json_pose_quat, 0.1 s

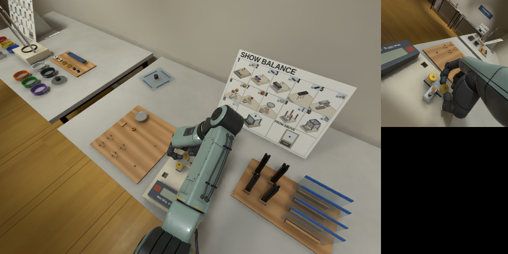R 516 354 52, 0 0 -100, -56 83 0, 3, tips 10 40 129, 35 70 131, 8 53 86, -13 49 77. Base. Camera 347 68 661, 34 50 -79, 80 -60 -3
{"arm": {"position": [0.516, 0.354, 0.052], "rotation": [0.000, 0.292, -0.957, 0.000], "gripper": 0.003, "thumb": [0.010, 0.040, 0.129], "index": [0.035, 0.070, 0.131], "middle": [0.008, 0.053, 0.086], "ring": [-0.013, 0.049, 0.077]}, "base": [0.000, 0.000, 0.000]}

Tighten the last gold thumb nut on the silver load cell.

{"arm": {"position": [0.516, 0.354, 0.051], "gripper": 0.000, "thumb": [0.017, 0.042, 0.127], "index": [0.030, 0.068, 0.129], "ring": [-0.013, 0.049, 0.076]}}
